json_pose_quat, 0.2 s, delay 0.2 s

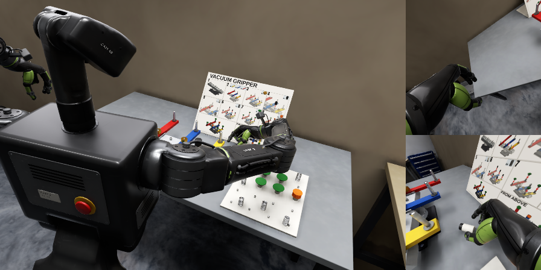R 574 -273 49, -35 61 -71, 87 50 0, 24, tips 15 20 125, 15 73 126, 6 44 74, -10 40 66, -21 40 60. L 328 421 265, 0 0 -100, -100 0 0, 42, tips 15 -19 124, 23 -76 125, 6 -76 125, -10 -40 66, -21 -39 59. Base. Camera -358 -343 660, 83 18 -53, 25 -97 6
{"right": {"position": [0.574, -0.273, 0.049], "rotation": [0.330, -0.462, -0.800, -0.193], "gripper": 0.024, "thumb": [0.015, 0.020, 0.125], "index": [0.015, 0.073, 0.126], "middle": [0.006, 0.044, 0.074], "ring": [-0.010, 0.040, 0.066], "little": [-0.021, 0.040, 0.060]}, "left": {"position": [0.328, 0.421, 0.265], "rotation": [0.000, -0.708, 0.706, 0.000], "gripper": 0.042, "thumb": [0.015, -0.019, 0.124], "index": [0.023, -0.076, 0.125], "middle": [0.006, -0.076, 0.125], "ring": [-0.010, -0.040, 0.066], "little": [-0.021, -0.039, 0.059]}, "base": [0.000, 0.000, 0.000]}

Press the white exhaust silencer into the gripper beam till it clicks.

{"right": {"position": [0.573, -0.267, 0.026], "rotation": [0.328, -0.472, -0.794, -0.196], "thumb": [0.015, 0.019, 0.125], "ring": [-0.010, 0.040, 0.065], "little": [-0.022, 0.040, 0.059]}, "left": {"gripper": 0.043, "little": [-0.022, -0.039, 0.059]}}
